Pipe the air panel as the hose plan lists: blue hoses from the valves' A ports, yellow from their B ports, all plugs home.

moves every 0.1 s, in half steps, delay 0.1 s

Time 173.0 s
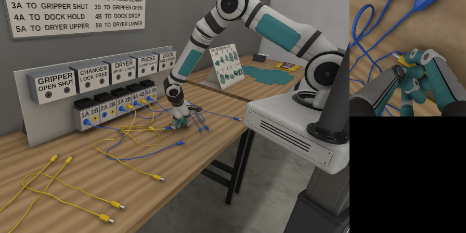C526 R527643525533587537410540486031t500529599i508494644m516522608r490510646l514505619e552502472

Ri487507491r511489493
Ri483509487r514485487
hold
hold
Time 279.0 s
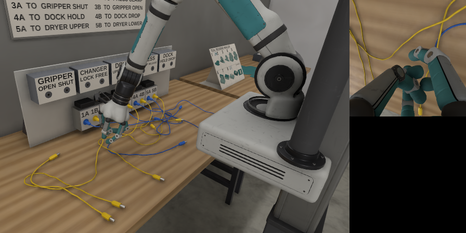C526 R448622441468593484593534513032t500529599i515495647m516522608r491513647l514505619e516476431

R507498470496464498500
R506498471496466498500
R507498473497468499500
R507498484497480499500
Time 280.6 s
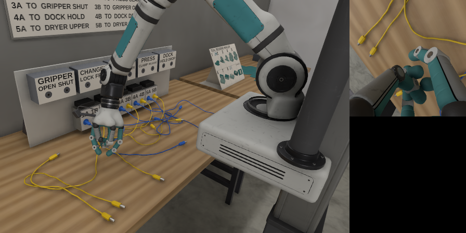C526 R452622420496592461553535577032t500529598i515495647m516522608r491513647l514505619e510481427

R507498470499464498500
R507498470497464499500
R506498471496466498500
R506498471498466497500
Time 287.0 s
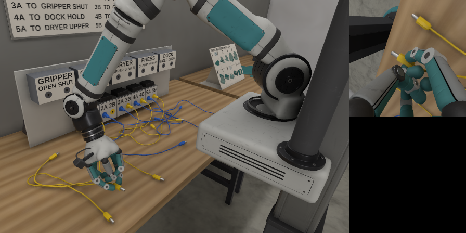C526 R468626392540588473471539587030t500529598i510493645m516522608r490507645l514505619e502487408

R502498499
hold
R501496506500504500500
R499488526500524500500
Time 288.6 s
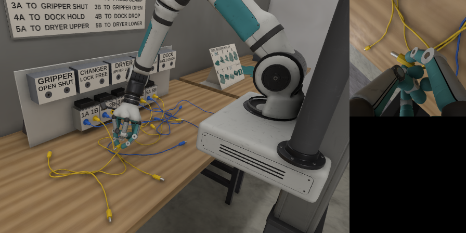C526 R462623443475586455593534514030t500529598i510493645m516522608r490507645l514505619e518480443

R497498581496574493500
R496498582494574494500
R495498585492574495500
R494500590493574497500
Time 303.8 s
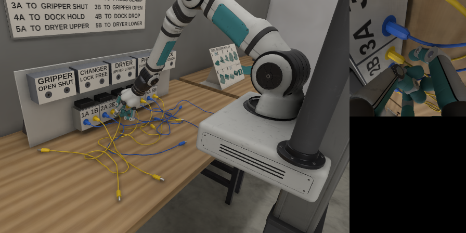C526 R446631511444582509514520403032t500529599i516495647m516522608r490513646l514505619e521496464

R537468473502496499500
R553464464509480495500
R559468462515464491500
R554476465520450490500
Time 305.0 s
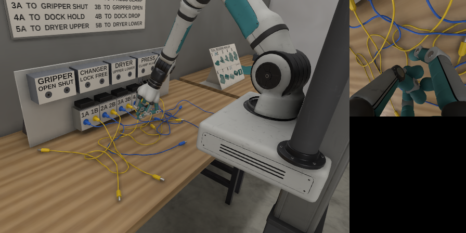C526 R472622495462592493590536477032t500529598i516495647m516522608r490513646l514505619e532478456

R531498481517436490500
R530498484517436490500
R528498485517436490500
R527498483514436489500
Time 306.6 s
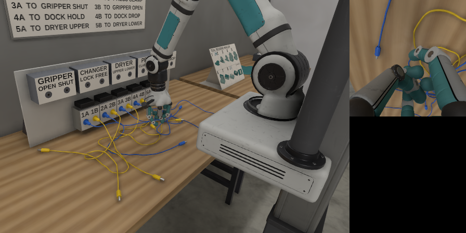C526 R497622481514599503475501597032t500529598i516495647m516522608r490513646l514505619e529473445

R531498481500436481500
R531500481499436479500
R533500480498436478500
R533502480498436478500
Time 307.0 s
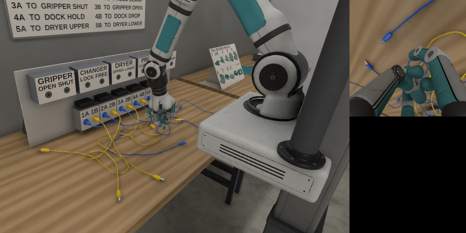C526 R504622477526596513432508573032t500529599i516495647m516522608r490513646l514505619e527472440

R531506481497436479500
R529510482496438477500
R526514485496438474500
R521520488493440474500
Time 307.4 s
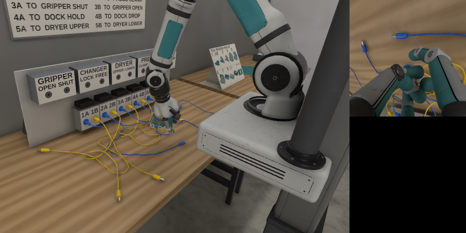C526 R510624473533591525409524533032t500529599i516495647m516522608r490513646l514505618e523473437

R517526490492444475500
R512532493496460481500
R508532498499478491500
R504520500
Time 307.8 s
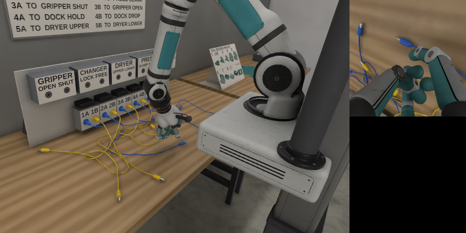C526 R513631472537586534409540496032t500529599i516495647m516522608r490513646l514505619e516479437

R504506500500498500500
hold
hold
R512508509498502501500
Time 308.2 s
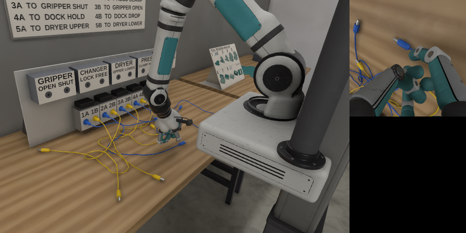C526 R514632471537586535409541495032t500528599i516495647m516522608r490513646l514505618e515480437

R524518521
R532526525500502500500
R531528524500502500500
R521526515500502500500
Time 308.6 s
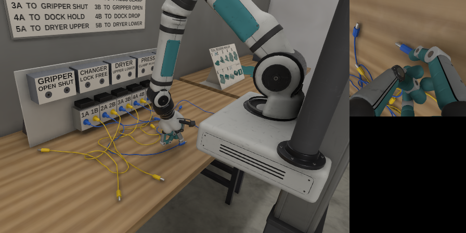C526 R518637476537587533409541496032t500529598i516495647m516522608r490513646l514505619e515484444

R515524510
R510522505
R505518504
R503510501
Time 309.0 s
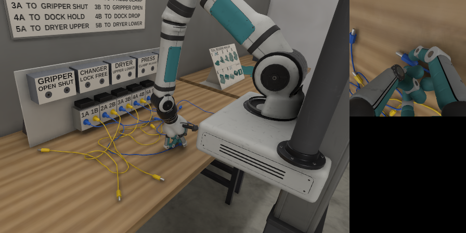C526 R521642478538587533409541497032t500529599i516495647m516522608r490513646l514505618e513488447

hold
Ri501501501r501501501
Ri502502501r501502502
Ri491505499r507493499
Ri484507491r512487491
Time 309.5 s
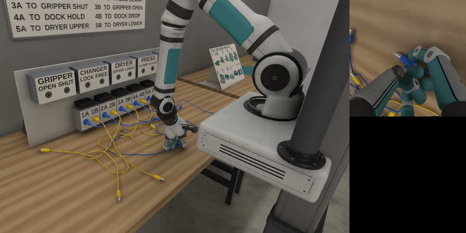C526 R521643478537587533409541497031t500529598i514495647m516522608r491511647l514505619e513488447

Ri486506491r511489491
Ri488507491r511491491
R503500501i489508492
Ri489508493
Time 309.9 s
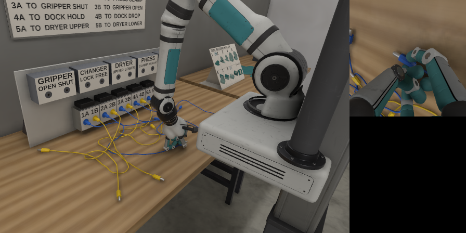C526 R521643478537587533409541497030t500529599i511495646m516522608r491509646l514505618e513489447

hold
hold
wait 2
Ri482508487r513485487
hold
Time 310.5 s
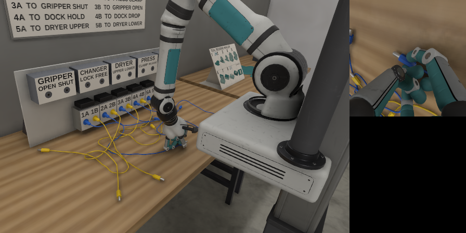C526 R521643478537587533409541497030t500529599i511495646m516522608r491508646l514505619e513489447

hold
Rr515487488
Rr515488488
hold
hold
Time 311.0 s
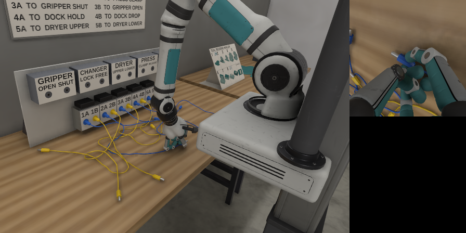C526 R521643478537587533409541497030t500529598i510493645m516522608r490507645l514505619e513489447

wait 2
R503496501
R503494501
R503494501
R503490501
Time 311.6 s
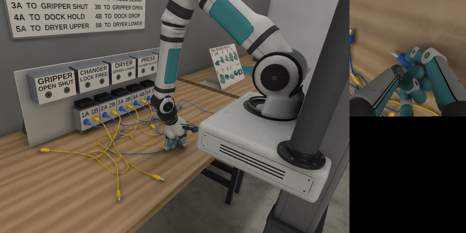C526 R521642478537587533409541497029t500529599i510493645m516522608r490507645l514505618e513488447

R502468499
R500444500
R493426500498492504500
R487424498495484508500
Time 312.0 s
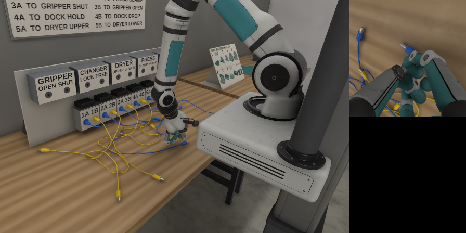C526 R520632478535587534408539494025t500529598i504497641m516522608r495503642l514505619e520478442

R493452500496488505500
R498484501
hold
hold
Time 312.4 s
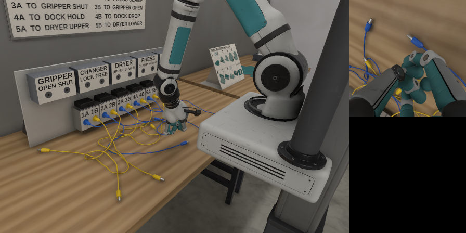C526 R518625478532589534408537489025t500529599i504497641m516522608r495503642l514505619e524473439

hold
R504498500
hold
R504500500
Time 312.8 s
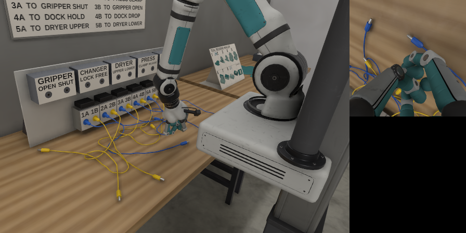C526 R518625477532589534408537489025t500529599i504497641m516522608r495503642l514505619e524473439

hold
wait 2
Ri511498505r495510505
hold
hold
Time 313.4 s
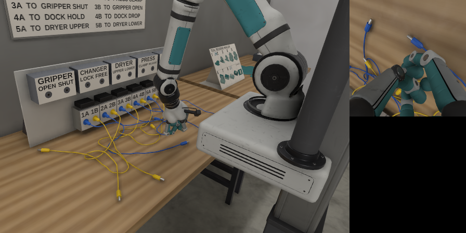C526 R519626477532589534408537489027t500529599i507496643m516522608r494506643l514505619e524473440

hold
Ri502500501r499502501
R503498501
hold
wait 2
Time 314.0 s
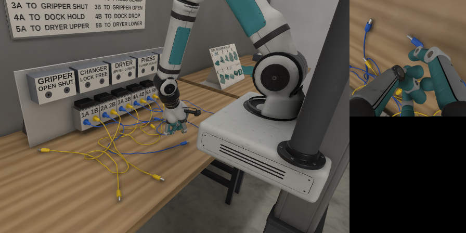C526 R519626477532589534408537489032t500529599i515495646m516522608r490513647l514505619e524473440

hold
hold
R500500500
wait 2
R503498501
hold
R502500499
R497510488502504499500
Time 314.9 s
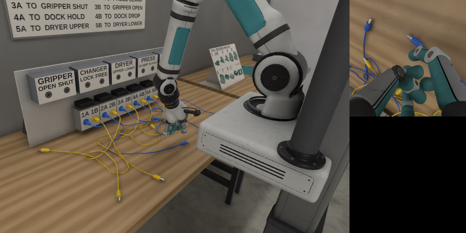C526 R518626477532589534408537489032t500529598i515495646m516522608r490513647l514505619e524473440

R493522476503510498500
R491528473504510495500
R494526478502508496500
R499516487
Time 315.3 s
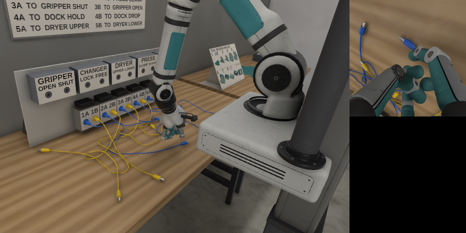C526 R516631472537587534409540496032t500529599i515495646m516522608r490513647l514505618e517479438

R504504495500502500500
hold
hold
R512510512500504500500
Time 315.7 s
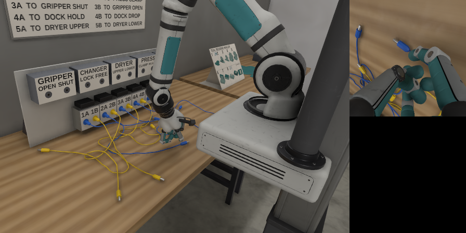C526 R516632472537587534409540497032t500529598i515495646m516522608r490513647l514505619e516479438

R521520523500510500500
R526526528500512500500
R527528526500512500500
R522526517
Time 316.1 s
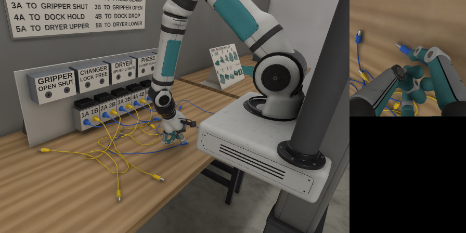C526 R521637476540586531409541503032t500529599i515495646m516522608r490513647l514505619e516484445

R513524511500504500500
R508522505
R504518502
R503510501
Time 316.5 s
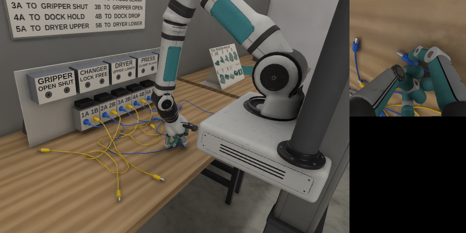C526 R523642478541586529409541506032t500529598i515495646m516522608r490513647l514505619e514489449

hold
Ri502501501r500503501
Ri503502501r501504501
Ri491505499r508494499
Ri485507492r512488491
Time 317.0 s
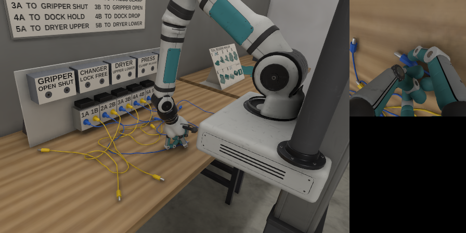C526 R523643478541586530409541506031t500529599i514495646m516522608r491511646l514505618e514489449

Rr511488492
Ri489507492r511491491
Ri490508493r511492492
hold
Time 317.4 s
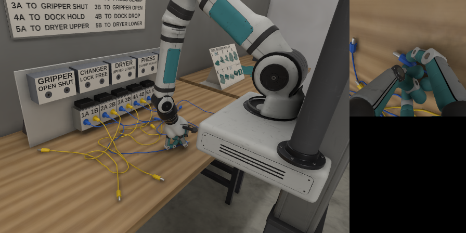C526 R523643478541586529409541506030t500529598i511494646m516522608r491509646l514505619e514489449

hold
hold
R503500501
hold
hold
Ri482508487r513485487
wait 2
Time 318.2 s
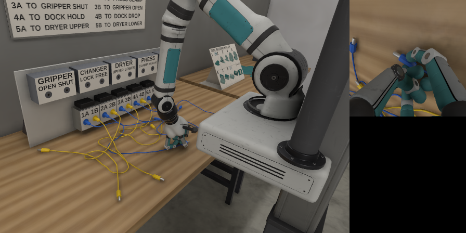C526 R523643478541586529409541506029t500529599i510493645m516522608r491507645l514505619e514489449

Rr514487488
Ri484510488
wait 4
R503496501
R503494501
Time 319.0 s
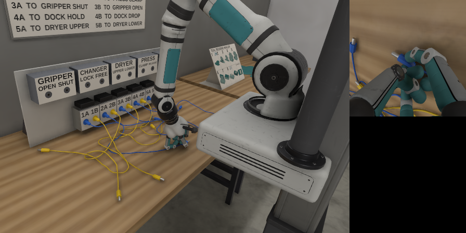C526 R523643478541586529409541506029t500528599i510493645m516522608r490507645l514505618e514489449

R503494501
R503490501
R503468501
R500444500499498503500
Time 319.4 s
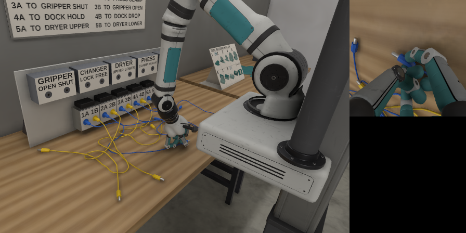C526 R523641479541586529409541506030t500529598i510493645m516522608r490507645l514505619e516486448

R493426497498490504500
R487424498495484508500
R490452499496488505500
R498484501
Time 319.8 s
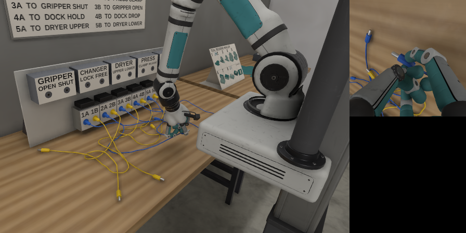C526 R521626478535589531407537498029t500529599i510493645m516522608r490507645l514505618e525473441

hold
hold
hold
R477472497496484505500
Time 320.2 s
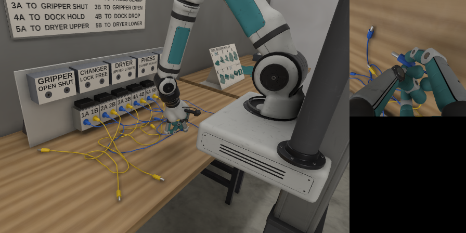C526 R520626478535589531407538497030t500529598i510493645m516522608r490507645l514505619e525473441

R449448496492464510500
R426442493489450509500
R409446492488442507500
R401448494491438508500
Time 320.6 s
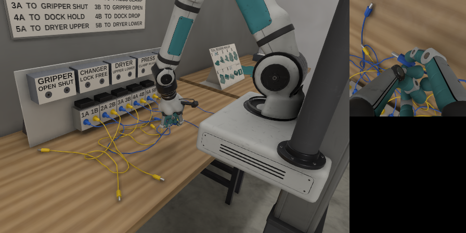C526 R507616477521592533411532468029t500529599i510493645m516522608r490507645l514505619e532465433

R401450494491434508500
R401450494492432507500
R403450493497430507500
R403448493501430506500
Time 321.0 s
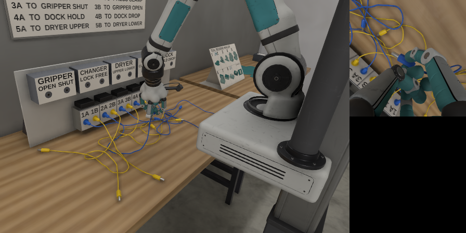C526 R481604475497595532442524422030t500529598i510493645m516522608r490507645l514505619e536462427

R402448492504430507500
R403450493507432508500
R402452496511434507500
R402456503514438508500
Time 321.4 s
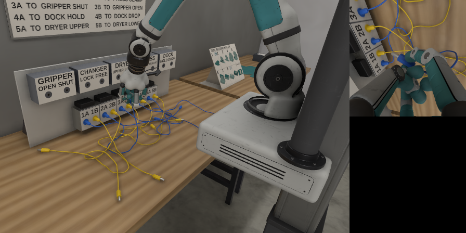C526 R460594474478593531481527406030t500529599i510493645m516522608r490507645l514505619e536461425

R401464513516446507500
R404478530516456507500
R410494545515466505500
R432502546509480504500
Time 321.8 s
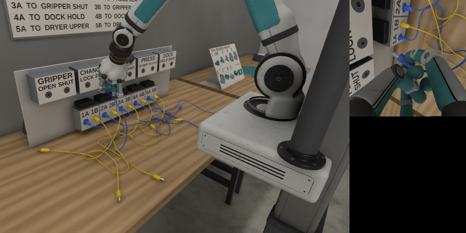C526 R437588478463588530515538409029t500529599i510493645m516522608r490507645l514505618e528466428

R454504537
R480502521501498502500
hold
hold
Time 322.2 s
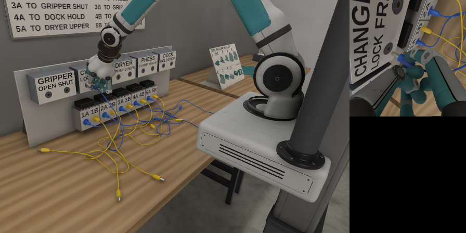C526 R428589485461587530521540411030t500529599i510493645m516522608r490507645l514505619e524470431

hold
hold
R499498505499500498500
R496498509495500496500
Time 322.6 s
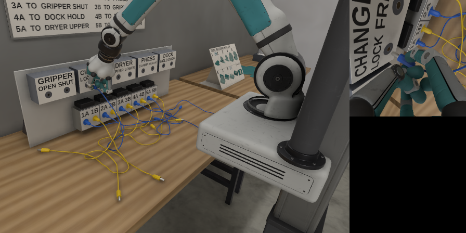C526 R428589485461587530521540411029t500528599i510493645m516522608r490507645l514505618e524470432

R493498509494500494500
R494500506494500494500
R494498506
R495498508
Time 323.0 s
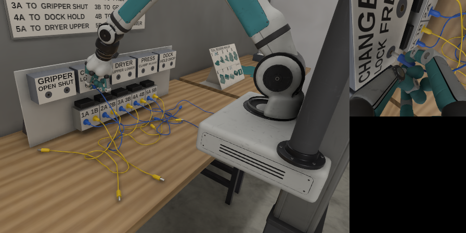C526 R426589487464590526523536409030t500529598i510493645m516522608r490507645l514505619e522472433

R499498505
hold
hold
hold
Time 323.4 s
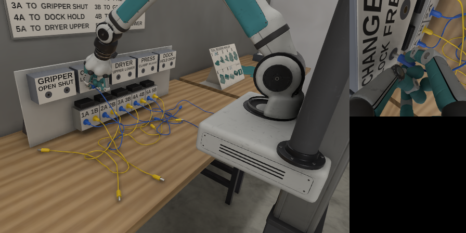C526 R425589487464590526523536409029t500529599i510493645m516522608r490507645l514505618e522472434

Ri491507496r508495497
Ri482510487r515486487
hold
hold
